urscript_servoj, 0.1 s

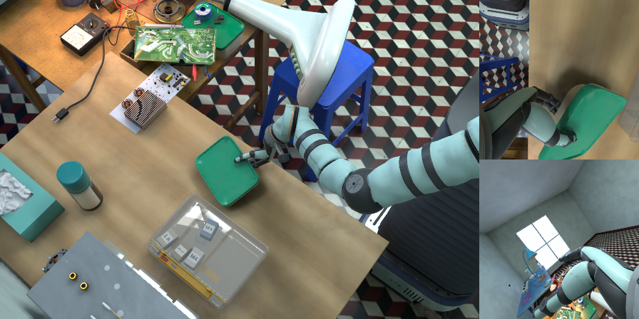R joints 132 29 -100 120 78 -114 -112, 446 79 580, 76 64 -12, 65 -76 3, 81, tips 13 -10 103, 18 89 104, 3 89 105. L joints 32 40 -49 70 37 -75 -60, 515 406 51, 58 75 -33, 12 32 94, 38, tips 12 -12 105, 18 -63 106, 4 -63 105. Torso joints 356. Camera 111 849 1254, 31 -33 -89, -78 -63 -4
servoj([2.3100, 0.5097, -1.7465, 2.0965, 1.3571, -1.9922, -1.9499]) # right
rq_move(0) # right
set_thumb([0.013, -0.010, 0.103]) # right
set_index([0.018, 0.089, 0.104]) # right
set_middle([0.003, 0.089, 0.105]) # right
servoj([0.5559, 0.6995, -0.8601, 1.2182, 0.6499, -1.3173, -1.0398]) # left
rq_move(134) # left
set_thumb([0.012, -0.012, 0.105]) # left
set_index([0.018, -0.063, 0.106]) # left
set_middle([0.004, -0.063, 0.105]) # left
set_torso([0.356])

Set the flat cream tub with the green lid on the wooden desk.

servoj([0.5621, 0.7486, -0.8153, 1.2168, 0.8337, -1.2525, -1.1719]) # left
rq_move(135) # left
set_thumb([0.012, -0.012, 0.104]) # left
set_index([0.018, -0.062, 0.106]) # left
set_middle([0.004, -0.062, 0.105]) # left
